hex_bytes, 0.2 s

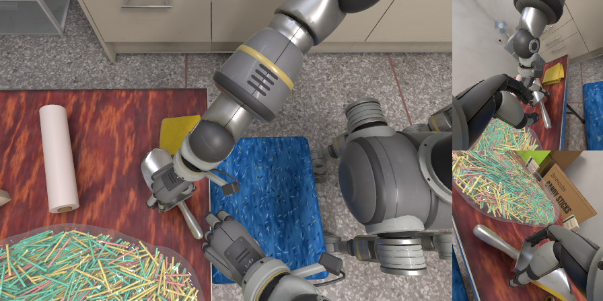R -82 572 111, 0 100 1, -86 0 -52, 68, tips 13 -1 106, 20 81 107, 5 79 105, -8 34 51, -17 33 46. L 19 460 32, -17 97 19, 65 26 -71, 24, tips 12 -21 104, 20 -58 105, 5 -58 105, -8 -34 55, -18 -33 50. Camera 1194, 4 93 36, 100 -4 0

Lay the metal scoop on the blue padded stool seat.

7ED7E57008008008015A48007F47FE8008008008008008008017FF7F17FC8007F38017FE801800800801B3E800800800800800800800800800800800800800800800
